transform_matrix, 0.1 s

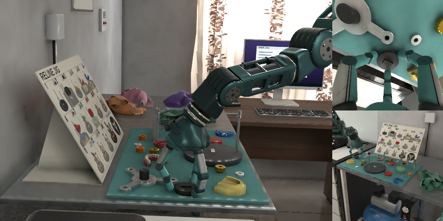R 652 54 23, 0 0 -100, -95 30 0, 56, tips 0 -36 152, 32 18 152, -31 18 152. Base. Camera 984 862 400, -32 -92 -23, -95 32 3
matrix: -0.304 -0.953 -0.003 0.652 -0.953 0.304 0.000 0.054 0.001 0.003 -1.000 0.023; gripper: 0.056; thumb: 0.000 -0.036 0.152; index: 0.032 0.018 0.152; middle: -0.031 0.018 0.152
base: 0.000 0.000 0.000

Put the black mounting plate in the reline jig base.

matrix: -0.304 -0.953 -0.003 0.652 -0.953 0.304 0.000 0.054 0.000 0.003 -1.000 0.024; gripper: 0.034; thumb: 0.000 -0.026 0.149; index: 0.019 0.011 0.149; middle: -0.019 0.011 0.149
